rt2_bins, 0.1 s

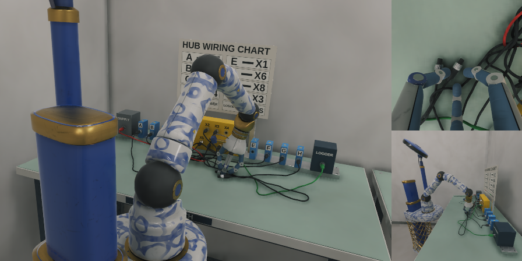R 560 76 20, -7 25 -96, 96 27 0, 29, tips 0 -22 146, 19 11 146, -20 12 147. Base. Camera -485 -437 545, 81 51 -31, 55 -83 6

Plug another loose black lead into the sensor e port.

0 128 128 128 128 128 128 200 128 128 128 128 128 128 128 128 128 128 128 128
